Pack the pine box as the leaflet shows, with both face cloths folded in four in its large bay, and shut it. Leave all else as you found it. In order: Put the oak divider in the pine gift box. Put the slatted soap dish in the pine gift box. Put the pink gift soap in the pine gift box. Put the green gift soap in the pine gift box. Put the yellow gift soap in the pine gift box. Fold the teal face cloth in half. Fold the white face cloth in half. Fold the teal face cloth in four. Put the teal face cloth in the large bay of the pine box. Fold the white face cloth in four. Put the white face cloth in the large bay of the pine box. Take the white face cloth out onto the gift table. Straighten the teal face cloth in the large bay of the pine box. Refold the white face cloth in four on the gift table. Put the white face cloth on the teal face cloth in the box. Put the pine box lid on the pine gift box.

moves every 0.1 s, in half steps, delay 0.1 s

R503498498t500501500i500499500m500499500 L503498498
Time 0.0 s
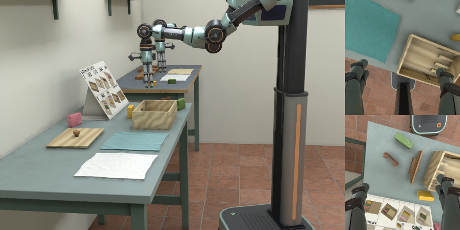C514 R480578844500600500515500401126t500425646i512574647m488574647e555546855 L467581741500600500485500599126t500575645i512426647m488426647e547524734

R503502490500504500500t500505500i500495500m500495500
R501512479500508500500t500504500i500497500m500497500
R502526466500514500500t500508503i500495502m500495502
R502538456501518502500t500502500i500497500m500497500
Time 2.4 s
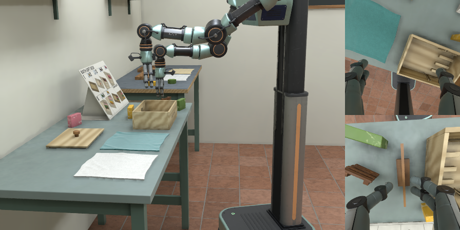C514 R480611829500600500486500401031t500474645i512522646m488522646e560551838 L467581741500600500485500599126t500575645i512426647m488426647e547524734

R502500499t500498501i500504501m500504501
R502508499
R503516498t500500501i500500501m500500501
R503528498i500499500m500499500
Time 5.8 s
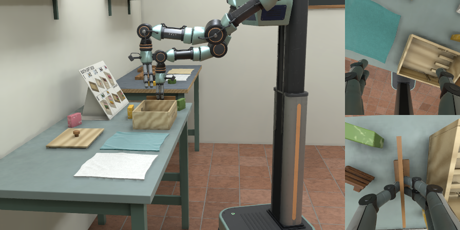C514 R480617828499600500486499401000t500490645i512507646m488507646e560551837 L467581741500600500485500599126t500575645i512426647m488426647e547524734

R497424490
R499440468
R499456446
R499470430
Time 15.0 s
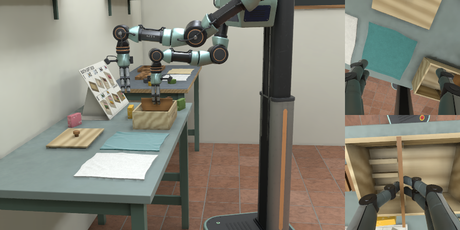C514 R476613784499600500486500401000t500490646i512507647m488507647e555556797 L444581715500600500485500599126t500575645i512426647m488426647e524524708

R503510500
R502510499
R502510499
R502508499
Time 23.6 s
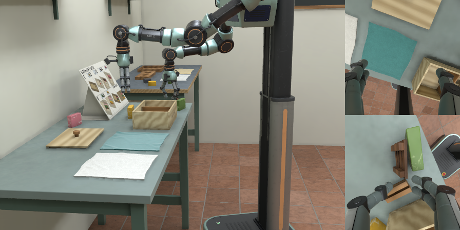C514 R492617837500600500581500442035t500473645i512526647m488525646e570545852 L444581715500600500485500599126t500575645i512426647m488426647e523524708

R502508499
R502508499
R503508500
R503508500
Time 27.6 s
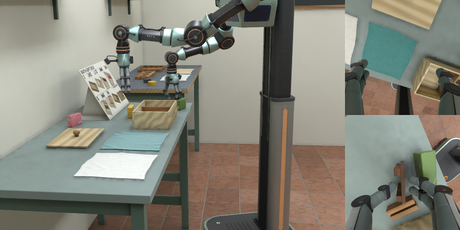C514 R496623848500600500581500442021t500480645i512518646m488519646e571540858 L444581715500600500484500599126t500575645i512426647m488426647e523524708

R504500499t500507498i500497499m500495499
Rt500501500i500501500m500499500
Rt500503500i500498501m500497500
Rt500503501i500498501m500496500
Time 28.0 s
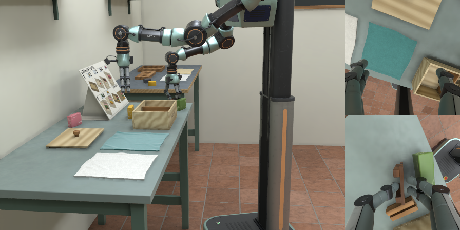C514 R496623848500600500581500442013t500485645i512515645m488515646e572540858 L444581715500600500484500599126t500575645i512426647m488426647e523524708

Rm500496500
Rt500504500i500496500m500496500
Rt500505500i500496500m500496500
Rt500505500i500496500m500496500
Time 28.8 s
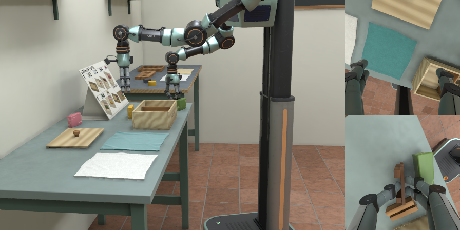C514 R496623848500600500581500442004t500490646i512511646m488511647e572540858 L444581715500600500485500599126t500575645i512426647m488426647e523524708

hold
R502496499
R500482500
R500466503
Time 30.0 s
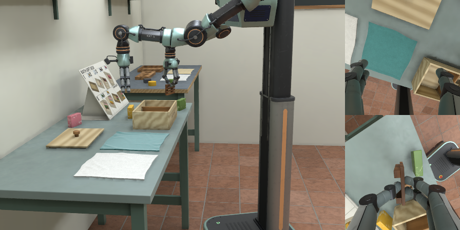C514 R493600846500600500585500447002t500491645i512510646m488510646e568525872 L444581715500600500485500599126t500575645i512426647m488426647e523524707

R468474451500484503500
R465482451501484504500
R466486448502486506500
R467488447502486506500
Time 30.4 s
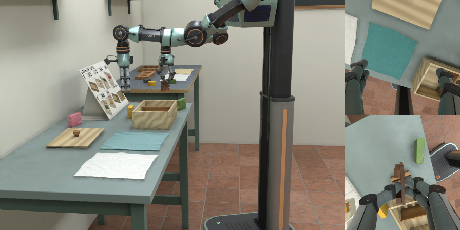C514 R487594837498600500590502457002t500491645i512510646m488510646e563535863 L444581715500600500485500599126t500575645i512426647m488426647e523524707

R468490449502486506500
R466492448502486506500
R467494447502488506500
R469494443502488506500
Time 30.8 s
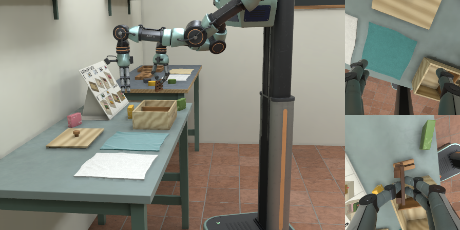C514 R479592826494600501594506467002t500491645i512510646m488510646e558547847 L444581715500600500485500599126t500575645i512426647m488426647e524524708

R474496439503486508500
R479498436504486509500
R486502438503486510500
R488508441503488510500
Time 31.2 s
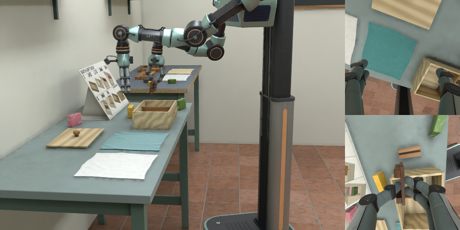C514 R472592813489599502597511477002t500491645i512510646m488510646e555554829 L444581715500600500485500599126t500575645i512426647m488426647e524524708

R486514445503490510500
R486522448503490508500
R491538462
R497552480
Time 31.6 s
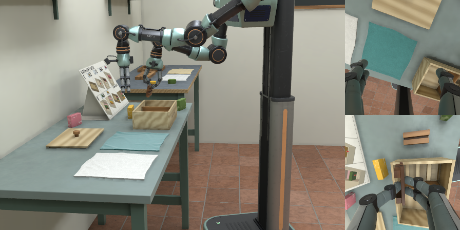C514 R469596801482598502597518486002t500491645i512510646m488510646e556557813 L444581715500600500485500599126t500575645i512426647m488426647e524524708

R501558494500500503500
R504558499
R506544501
R503530500
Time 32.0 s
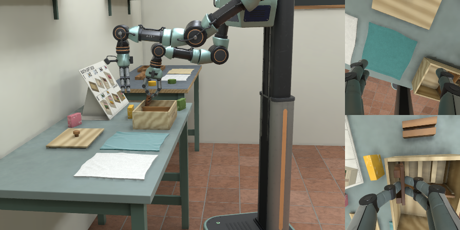C514 R468608799481598503597519486002t500491645i512510646m488510646e558557810 L444581715500600500485500599126t500575645i512426647m488426647e524524708

R502514499
hold
hold
hold
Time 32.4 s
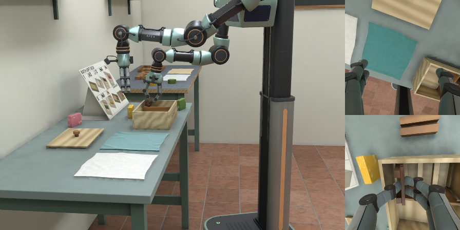C514 R468612799481598503597519486002t500491645i512510646m488510646e559557809 L444581715500600500485500599126t500575645i512426647m488426647e524524708

R501500502
R500502500
R498504501
R498506501
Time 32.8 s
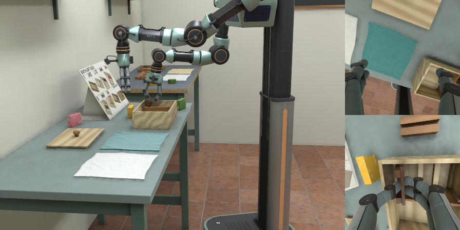C514 R468613799481598502597519486002t500491645i512510646m488510646e558557810 L444581715500600500485500599126t500575645i512426647m488426647e524524708

R500508500
R500508500
R500506500
R500506500
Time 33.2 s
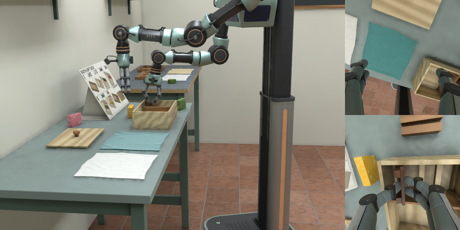C514 R467615799481598503597519486002t500491645i512510646m488510646e558557810 L444581715500600500485500599126t500575645i512426647m488426647e524524708

R502508499
R502508499
R499508498
R499510498
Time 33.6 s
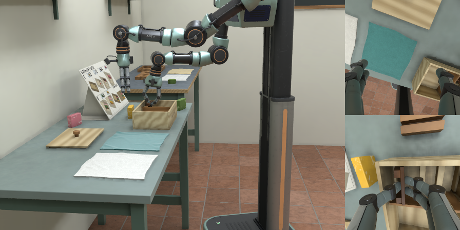C514 R467617799481598503597519486002t500491645i512510646m488510646e557557810 L444581715500600500485500599126t500575645i512426647m488426647e524524708

R502510499
R502508499
R500506500
R500504500
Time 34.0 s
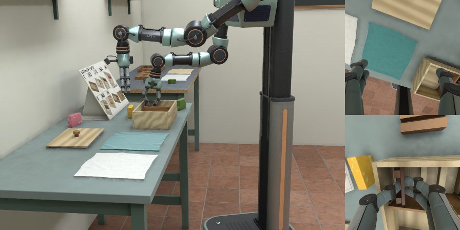C514 R466620799481598503597519486002t500491645i512510646m488510646e557557809 L444581715500600500485500599126t500575645i512426647m488426647e524524708

R500502500
hold
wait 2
Rt500506498i500496499m500495498
Rt500501500i500499500m500499500
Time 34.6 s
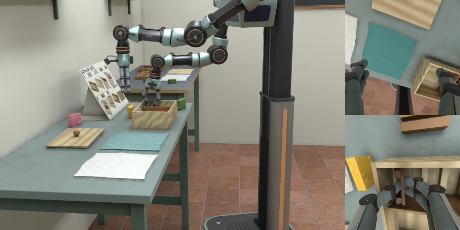C514 R466621799481598502597519486002t500491645i512510646m488510646e556557809 L444581715500600500485500599126t500575645i512426647m488426647e524524708

Rt500498500i500501500m500502500
Rt500497500i500503500m500503500
Rt500498499
hold
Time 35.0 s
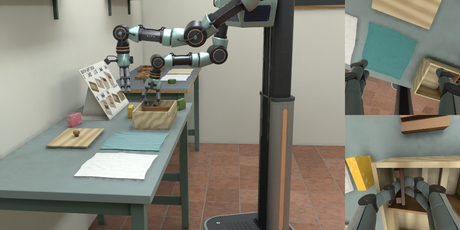C514 R466621799481598503597519486006t500488646i512511646m488511646e556557809 L444581715500600500485500599126t500575645i512426647m488426647e524524708

Rt500498500m500501500
Rm500501500
hold
hold
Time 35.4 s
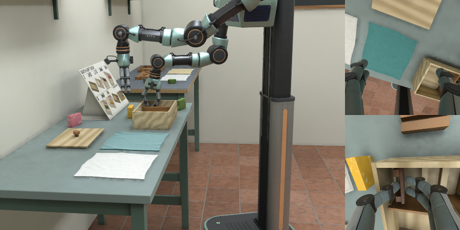C514 R466621799481598503597519486010t500486645i512513646m488513646e556557809 L444581715500600500485500599126t500575645i512426647m488426647e524524708

R503488498t500499500m500501500
R503474498t500498500i500502500m500502500
R503462498
R503456498t500497500i500503500m500502500
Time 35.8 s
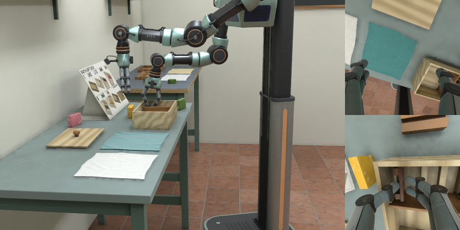C514 R466618799481598502597519486012t500485645i512514646m488514646e557557809 L444581715500600500485500599126t500575645i512426647m488426647e524524708

R503454500m500502500
R503454500499504498500t500497500i500503500m500503500
R503454498499510496500m500502500
R504452495498518494500t500498500i500502500m500502500
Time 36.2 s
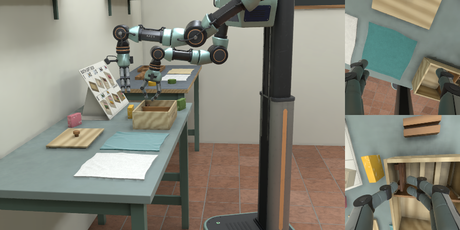C514 R467609799481598502597519485017t500482645i512516646m488516646e557557810 L444581715500600500485500599126t500575645i512426647m488426647e524524708

R502456493496526495500
R501462492495530494500t500499500i500501500m500502500
R499464488494532492500i500501500
R499468488496532491500t500499500i500501500
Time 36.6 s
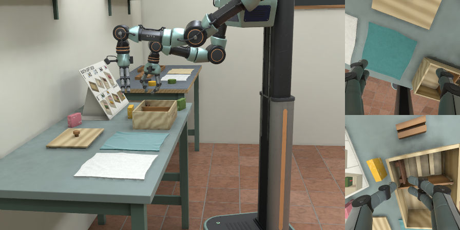C514 R467600798486599503594514468021t500480645i512518646m488518646e553556808 L444581715500600500485500599126t500575645i512426647m488426647e524524708

R498472491496534491500i500501500
R498476491494532492500
R500482493495524494500
R501488494499516496500
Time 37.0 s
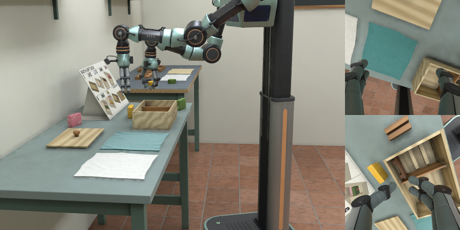C514 R466594796493600501583507445023t500479645i512519646m488519646e547555807 L444581715500600500484500599126t500575645i512426647m488426647e524524708

R502492496499510498500
R503496498
hold
hold
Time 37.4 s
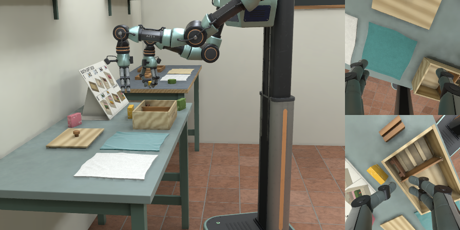C514 R466592795495600501578504438023t500479645i512519646m488519646e545555807 L444581715500600500485500599126t500575645i512426647m488426647e524524708

R502498499500508500500t500499500i500501500m500501500
R499498496500518500500
R497498492499528498500
R494498492499534498500t500499500i500501500m500501500
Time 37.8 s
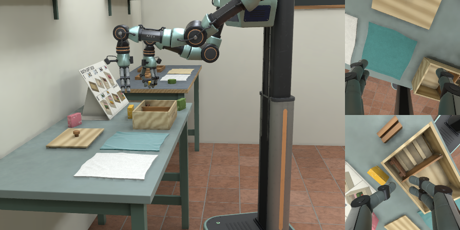C514 R465592795495600501572504431024t500479645i512520646m488520646e545554806 L444581715500600500485500599126t500575645i512426647m488426647e524524708

R494498492499536498500i500501500m500501500
R495498494499536498500t500499500i500501500m500502500
R495498494499536498500t500499500i500501500m500501500
R495500494499536498500t500499500i500501500m500501500
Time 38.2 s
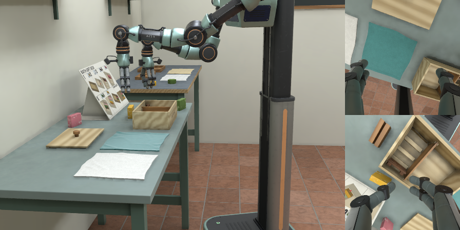C514 R464592793497600501551502414027t500478645i512521646m488521647e543554805 L444581715500600500485500599126t500575645i512426647m488426647e524524708

R494500492500536500500t500499500i500501500m500501500
R494500492500538500500t500499500i500502500
R494500492499538498500t500499500i500501500m500501500
R494500492497536500500t500499500i500501500m500501500
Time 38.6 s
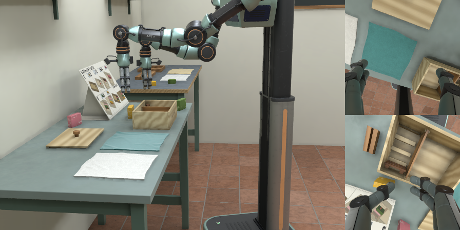C514 R462593792498600501525502403029t500477645i512522647m488522647e541553803 L444581715500600500485500599126t500575645i512426647m488426647e524524708

R497498492498536501500t500499500i500501500
R497498492500536500500t500498500m500501500
R497500492500536500500t500499500i500501500m500501500
R497500492499536498500t500499500i500501500m500501500
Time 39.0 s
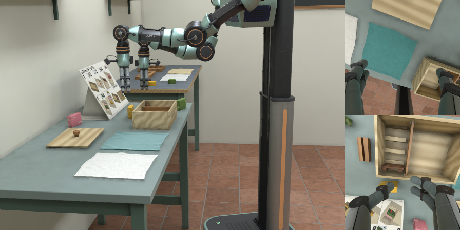C514 R461593790499600501498501400031t500475645i512523647m488523647e539552802 L444581715500600500485500599126t500575645i512426647m488426647e524524708

R495500494499538498500i500501500m500501500
R494500492500536500500t500499500i500501500m500502500
R494500492500536500500i500501500m500501500
R495500494500536500500t500499500i500501500m500501500
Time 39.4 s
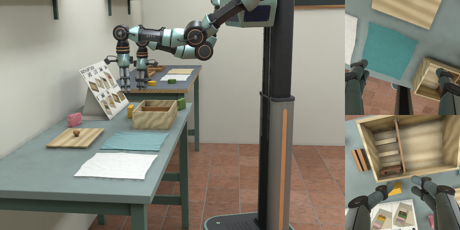C514 R459594789500600501470500404033t500474645i512524647m488525647e537551801 L444581715500600500485500599126t500575645i512426647m488426647e524524708

R495498494498538501500t500499500i500501500m500501500
R495498494498538501500t500498500i500502500
R495500494500536500500t500499500i500501500m500501500
R497500492499536498500t500499500i500501500m500501500
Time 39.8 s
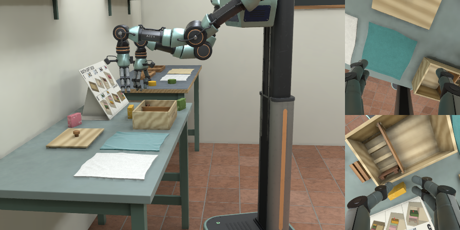C514 R458594788500600500445500417036t500473646i512526647m488526647e535550800 L444581715500600500485500599126t500575645i512426647m488426647e524524708

R497500492499536498500t500499500i500501500m500501500
R497502492500536500500m500502500
R497502492500536500500t500499500i500501500
R497502492500536500500t500499500i500501500
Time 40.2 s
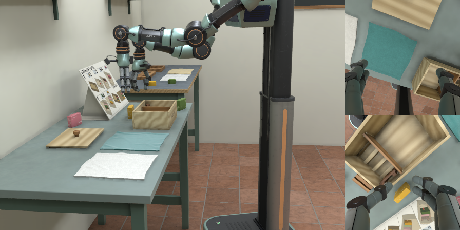C514 R456595786500600500424500435038t500472646i512527647m488527647e534550799 L444581715500600500485500599126t500575645i512426647m488426647e524524708

R496502491500536500500t500499500i500501500
R496502491500536500500t500498500i500502500m500501500
R494504492501538502500t500499500
R495506494501538502500t500499500m500501500
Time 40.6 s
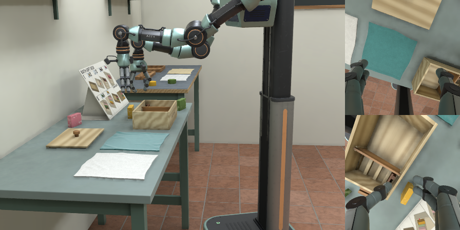C514 R455596784501600500409500459041t500471646i512528647m488528647e533549798 L444581715500600500485500599126t500575645i512426647m488426647e524524708

R497504492500536500500t500499500m500501500
R497504492498536501500i500501500m500501500
R497504492498536501500t500499500m500501500
R498504494500536500500t500499500i500502500m500502500
